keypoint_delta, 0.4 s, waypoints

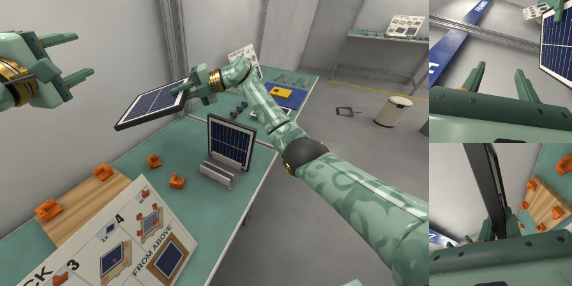R -120 253 518, -94 33 4, 33 94 0, 18. L -281 104 389, 21 0 98, 2 100 0, 56. Base. Camera 617, 0 66 75, 100 0 0

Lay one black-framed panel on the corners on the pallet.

R465509491507442552483411552 L491493503511500498513500497
